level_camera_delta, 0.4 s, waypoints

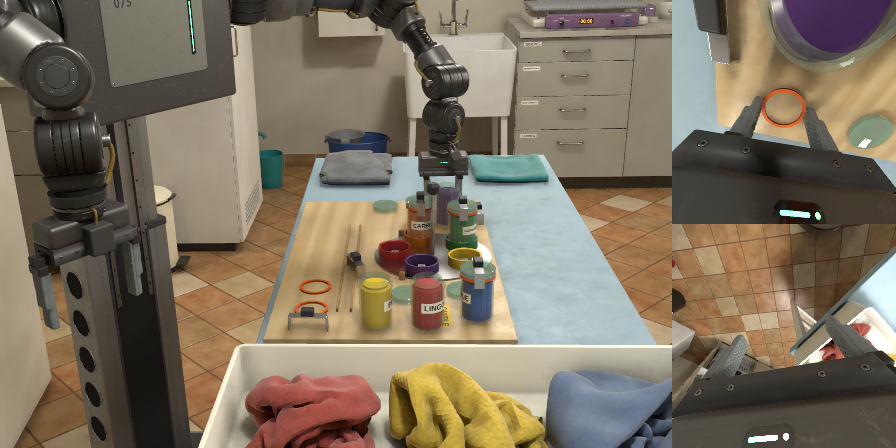R -326 455 933, 0 100 0, 68 0 74, 110. L 227 647 1790, 0 100 0, -100 0 2, 58. Base. Camera 1522, -1 36 93, 100 4 0

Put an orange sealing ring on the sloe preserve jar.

L499482501500500500492 B500500500
